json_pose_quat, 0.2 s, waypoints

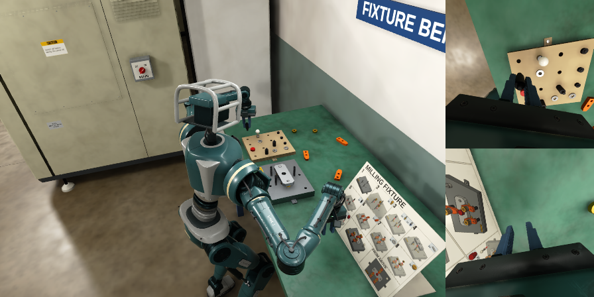R 271 -429 67, -1 0 -100, -95 32 1, 27. L 427 357 129, 1 0 -100, 74 -67 1, 19. Base. Camera -417 -983 1085, 37 73 -57, 85 -51 -11
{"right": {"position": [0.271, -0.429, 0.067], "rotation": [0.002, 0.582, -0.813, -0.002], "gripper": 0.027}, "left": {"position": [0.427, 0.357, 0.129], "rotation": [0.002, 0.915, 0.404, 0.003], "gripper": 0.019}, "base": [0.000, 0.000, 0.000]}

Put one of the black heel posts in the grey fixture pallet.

{"right": {"position": [0.271, -0.429, 0.066], "rotation": [0.003, 0.582, -0.813, -0.002]}, "left": {"position": [0.412, 0.316, 0.152], "rotation": [0.001, 0.938, 0.347, 0.001], "gripper": 0.000}, "base": [0.000, 0.000, 0.001]}
